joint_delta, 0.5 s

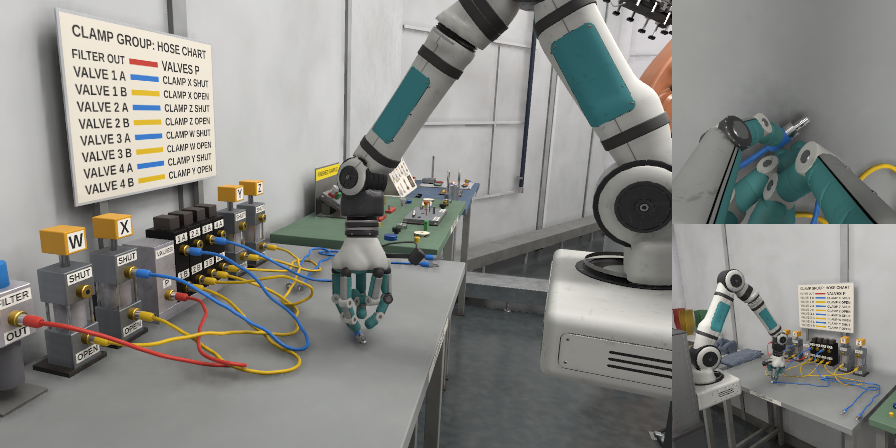R joints 3 21 124 17 41 -57, 462 29 33, -9 20 -98, 76 65 6, 12, tips 0 -15 145, -20 6 93, 7 12 148, -8 10 148, 12 3 124. Torso joints 670. Base. Camera 159 806 393, 40 -89 -22, -91 -41 1

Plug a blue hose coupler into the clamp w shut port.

R500500500500500500516t500493500i500500500m505505499r495507500l500500500
